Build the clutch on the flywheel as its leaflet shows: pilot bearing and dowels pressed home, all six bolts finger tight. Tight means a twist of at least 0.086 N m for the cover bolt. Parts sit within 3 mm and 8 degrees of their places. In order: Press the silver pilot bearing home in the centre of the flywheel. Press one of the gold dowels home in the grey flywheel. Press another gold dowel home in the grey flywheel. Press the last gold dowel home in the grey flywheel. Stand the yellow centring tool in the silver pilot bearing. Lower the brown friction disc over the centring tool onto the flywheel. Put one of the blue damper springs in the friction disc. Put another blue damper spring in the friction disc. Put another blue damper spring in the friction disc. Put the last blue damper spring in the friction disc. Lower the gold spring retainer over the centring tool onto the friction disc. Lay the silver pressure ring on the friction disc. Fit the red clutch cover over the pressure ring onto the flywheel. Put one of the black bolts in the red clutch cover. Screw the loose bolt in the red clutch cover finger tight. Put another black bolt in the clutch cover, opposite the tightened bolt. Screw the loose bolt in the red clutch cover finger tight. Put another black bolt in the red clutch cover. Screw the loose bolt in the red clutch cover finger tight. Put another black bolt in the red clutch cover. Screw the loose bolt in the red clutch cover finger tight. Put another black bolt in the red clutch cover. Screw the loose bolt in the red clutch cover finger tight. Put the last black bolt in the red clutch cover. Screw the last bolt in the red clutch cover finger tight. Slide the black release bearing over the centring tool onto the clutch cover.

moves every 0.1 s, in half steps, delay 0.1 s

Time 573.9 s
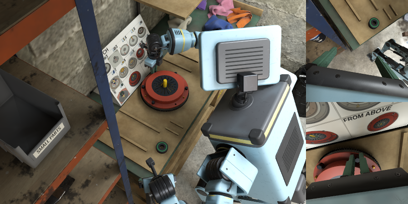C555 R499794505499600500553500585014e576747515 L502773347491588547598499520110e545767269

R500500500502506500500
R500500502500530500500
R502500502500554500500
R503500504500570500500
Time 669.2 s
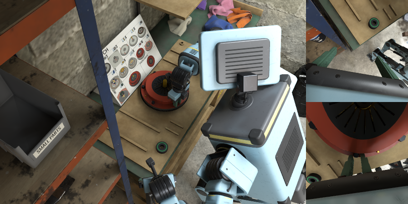C555 R529794452500600500561500579021e576742514 L502773347491588547598499520110e545767269

R500502500
hold
R500500500500502500479
hold
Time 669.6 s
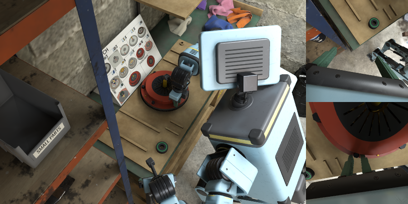C555 R529794452500600500552500585021e576742514 L502773347491588547598499520110e545767269

R500500500
hold
R500500500500502500500
R500500500500516500500
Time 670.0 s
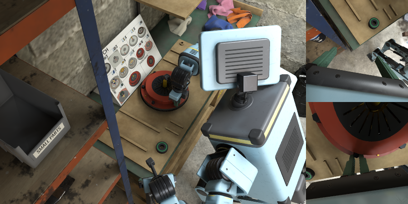C555 R529794452500600500553500585014e576742514 L502773347491588547598499520110e545767269

R500502498500530500500
R500502498500536500500e499488496
R500502498500538500500
R500502498500536500500
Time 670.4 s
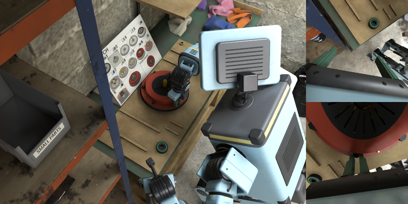C555 R529794452500600500569500572014e576741514 L502773347491588547598499520110e545767269

R500502498500532500500
R498502500500528498500
R498502500500524498500
R498502500500516500500
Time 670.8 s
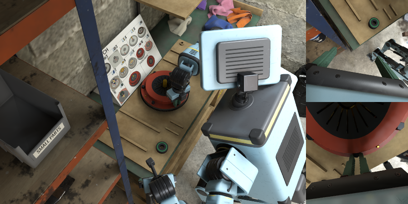C555 R529794452500600500583500556014e576740513 L502773347491588547598499520110e545766269

hold
hold
R498502502500502500515
R498502502500502500506
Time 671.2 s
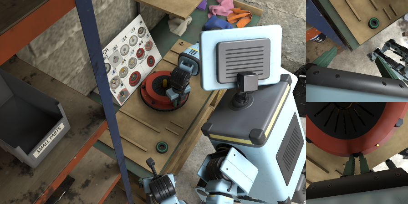C555 R529794452500600500585500552014e576740513 L502773347491588547598499520110e545766268

hold
hold
hold
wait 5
R502488498500498500505
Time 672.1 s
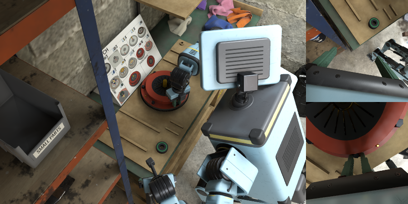C555 R529795452500600500586500551020e576740513 L502773347491588547598499520110e545766269

R501478494500498502506
R497476486503492504500
R491480477505484505504
R487488468506476507500
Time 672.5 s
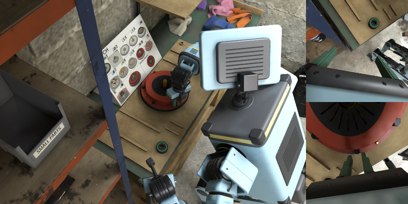C555 R528791450498600501583501555030e575738512 L502773347491588547598499520110e545766269

R486496462508470509504
R485500460508468509500
R485500458508468509504
R483500457508468511500
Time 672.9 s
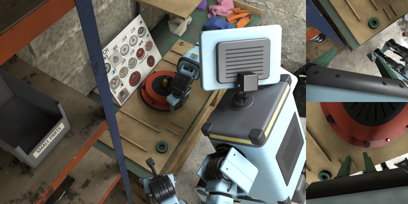C555 R525790442492599506569501572038e570736506 L502773347491588547598499520110e545766269

R483500457508468511504
R485500456506468511500e480490465
R485500456506468511505e482488465
R484500454508468511500
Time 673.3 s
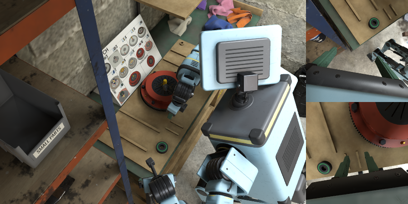C555 R522790432482598509550501586047e565735499 L502773347491588547598499520110e545766269

R484500454506468509505
R486504454504466509500
R486508454502468510505
R488510451500468508500
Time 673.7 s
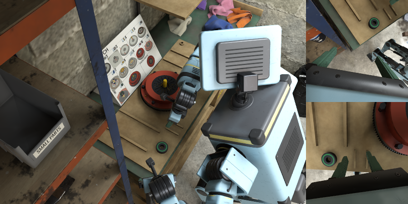C555 R518790423474596508528500596057e561734491 L502773347491588547598499520110e545766269

R485510450500466508505
R484508452500466510500
R486508452500466510505
R486510452500468508500
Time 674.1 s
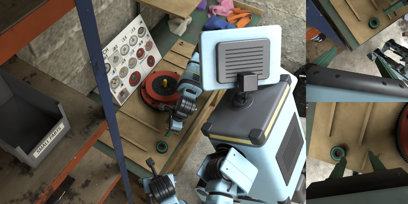C555 R515792412466594500503501600067e558736486 L502773347491588547598499520110e545766269

R486510452500468508504
R485508456500470508500
R488506462499474506500
R493504477499484504500e494516493
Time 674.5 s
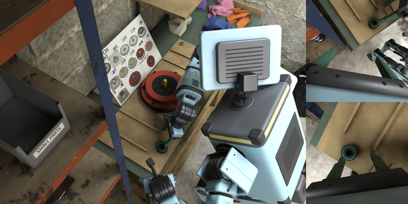C555 R512794402462592492480500598071e556738481 L502773347491588547598499520110e545766269

Re494530501
Re495540503
R497504496500498500504e494538499
R494514483500494502500 Le502498500
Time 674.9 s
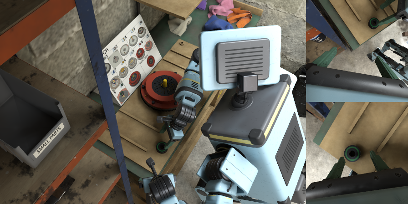C555 R511794400461592490475500597071e555744480 L502773347491588547598499520110e545767269

R493522477500494502500
R494520479500496502497
R495520487
hold
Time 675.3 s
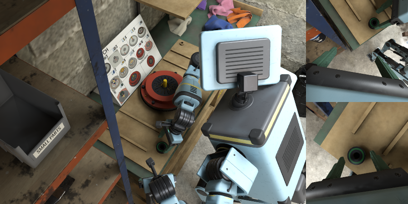C555 R510799396461591489472500596072e553748477 L502773347491588547598499520110e545766269

hold
hold
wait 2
R500506498
R500512498
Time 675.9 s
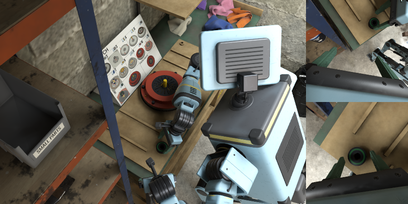C555 R510799396460591489472500596072e553748476 L502773347491588547598499520110e545767269

R500518498
R500520500
R500520500
R500514500
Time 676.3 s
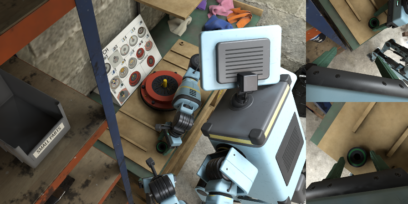C555 R510803396460591489472500596072e553750476 L502773347491588547598499520110e545767269

R500508500
hold
hold
R500498500500500500460
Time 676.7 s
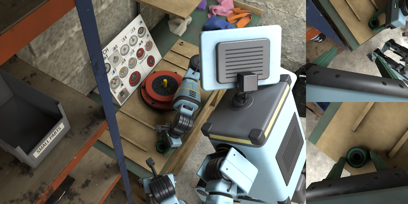C555 R510805396461591489472500596072e553751476 L502773347491588547598499520110e545767269

R500498500500500500460
R500500500500500500460
R500500500500500500490
R500500500500500500490
R500500500500500500490
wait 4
R500488500
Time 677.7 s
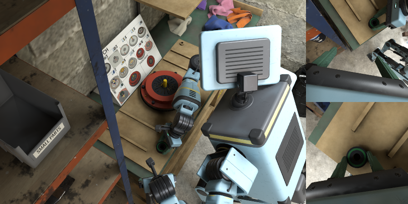C555 R510804396461591489472500596056e553751476 L502773347491588547598499520110e545767269

R500474502
R502464508
R502462518
R500464537
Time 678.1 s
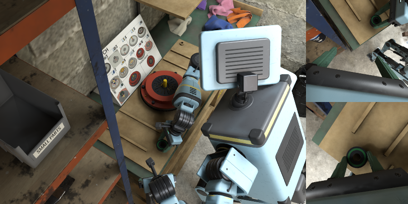C555 R510799397461591489472500596056e553749477 L502773347491588547598499520110e545767269

R500468557
R502470569
R505470573
R505470574
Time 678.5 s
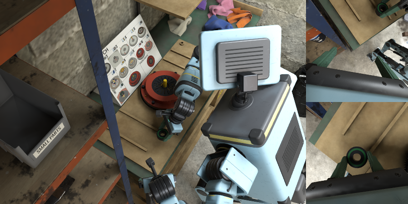C555 R510792409461591489472500596056e557745486 L502773347491588547598499520110e545767269

R504472577
R504472579
R504472579
R504470577
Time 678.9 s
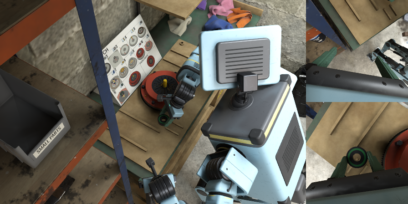C555 R512786426461591489472500596056e564743500 L502773347491588547598499520110e545767269

R502468575
R502468577
R504470577
R504472577
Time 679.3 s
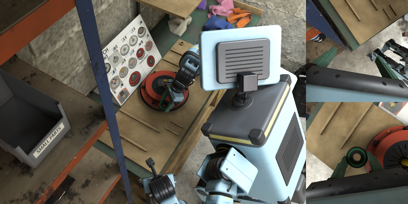C555 R512780442461591489472500596056e573742512 L502773347491588547598499520110e545767269

R504470575
R503476571
R501482565
R500490559
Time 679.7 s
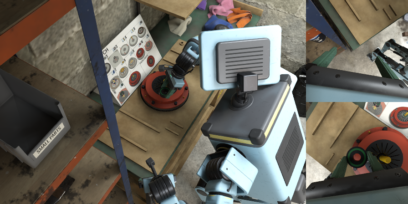C555 R513775458461591489472500596056e583742520 L502773347491588547598499520110e545767269

R499496555
R501498555
R501498553
R501500553
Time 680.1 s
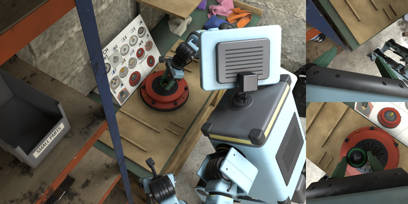C555 R514774470461591489472500596056e590744525 L502773347491588547598499520110e545767269

R502504549
R501506535
R500508518
R502506508
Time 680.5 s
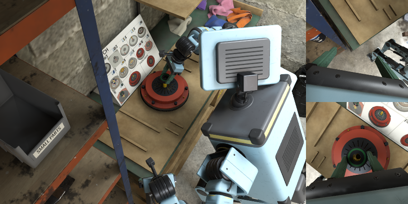C555 R514775479461591489472500596056e595746528 L502773347491588547598499520110e545767269

hold
R500498500
hold
hold
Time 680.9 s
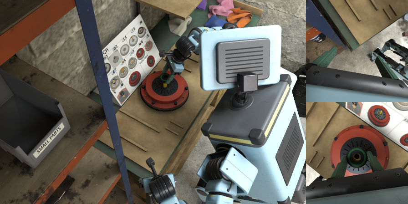C555 R514776479461591489472500596056e596746529 L502773347491588547598499520110e545767269

R502498500
R504500497
hold
R502502498
R500502498
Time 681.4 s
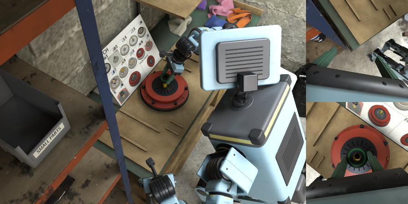C555 R514776479461591489472499596056e596746529 L502773347491588547598499520110e545767269

R500504500
R502506500
R502506500
R500504500
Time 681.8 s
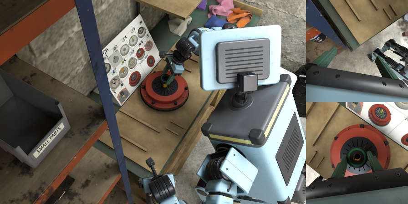C555 R514777479461591489472500596056e596747529 L502773347491588547598499520110e545767269

R500506500
R500508500
R502508500
R502504500
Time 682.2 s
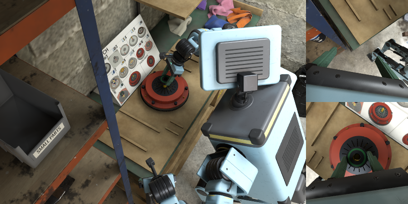C555 R514779479461591489472500596056e596748529 L502773347491588547598499520110e545767269

R500504500
hold
R500500498
hold
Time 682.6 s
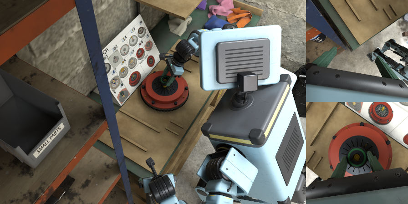C555 R514780479461591489472500596056e596749529 L502773347491588547598499520110e545767269

hold
hold
R500502500
R500504500
R500508500
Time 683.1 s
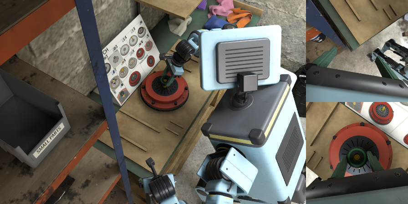C555 R514780478461591489472500596056e596749529 L502773347491588547598499520110e545767269

R500510500
R500512500
R500512502
R500514502
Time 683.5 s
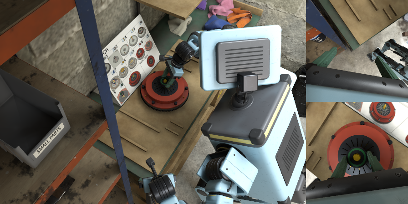C555 R514783478461591489472500596056e596750529 L502773347491588547598499520110e545767269

R500514502
R500512500
R500510500
R500508500
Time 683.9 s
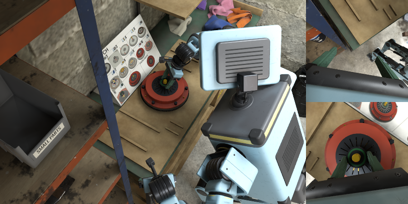C555 R514786479461591489472500596056e596752530 L502773347491588547598499520110e545767269

R500506500
R500504500
R500504500
hold
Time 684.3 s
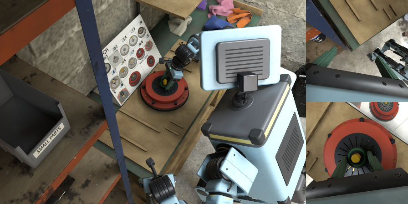C555 R514787479461591489472500596056e596752530 L502773347491588547598499520110e545767269

R502502500
hold
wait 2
R500502500500500500519
hold
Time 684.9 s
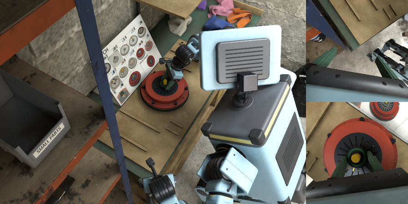C555 R514788479460591489472500596056e597753530 L502773347491588547598499520110e545767269

hold
hold
R502494500
R504484501
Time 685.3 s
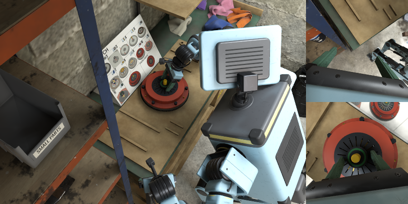C555 R514788479460591489472500596075e597753530 L502773347491588547598499520110e545767269

R507470503500500500503
R507458503e504472499
R513454503500500500503 Le500500500
R522454506500500498500
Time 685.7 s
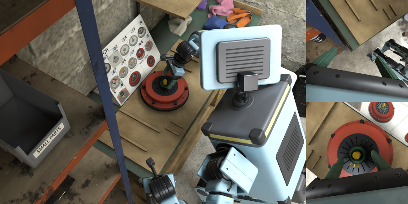C555 R516781479460591489472500596080e597750530 L502773347491588547598499520110e545766268

R535462511501500496507
R551466518503500493500
R564478521502500489508
R569480524502500489500
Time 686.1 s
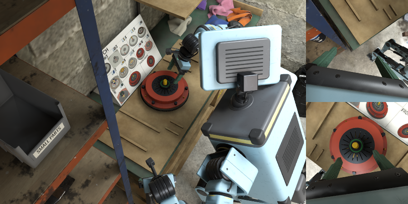C555 R526773482465593490472500596095e604745532 L502773347491588547598499520110e545767269

R571482526504500489507e550482514
R571484526504500489500
R566484523504500489505
R557484521502500489500
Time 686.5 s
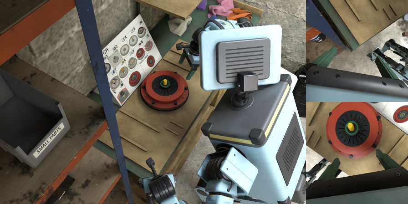C555 R540769487471595492472500596107e613743535 L502773347491588547598499520110e545766269

R544486517502500491503
R532490514
R518496506
R507498503500500498500
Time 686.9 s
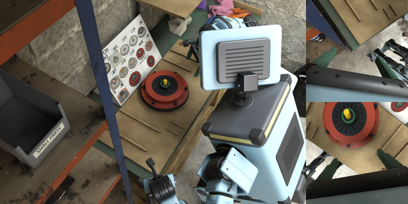C555 R548767490475597493472500596110e620742536 L502773347491588547598499520110e545767269

hold
R500500500
hold
hold
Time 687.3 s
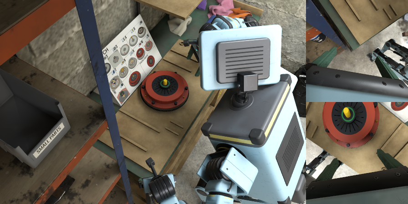C555 R549767490476597493472500596110e620742536 L502773347491588547598499520110e545766269

hold
hold
hold
hold
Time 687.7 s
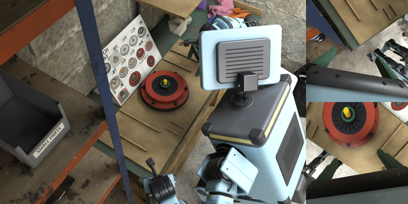C555 R549767490476597493472500596110e620742536 L502773347491588547598499520110e545766269

hold
hold
hold
hold
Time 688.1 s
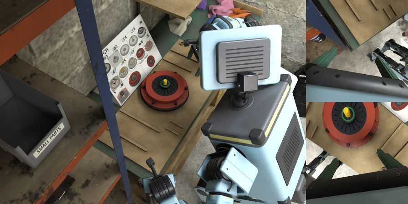C555 R549767490476597493472500596110e620742536 L502773347491588547598499520110e545766269

done
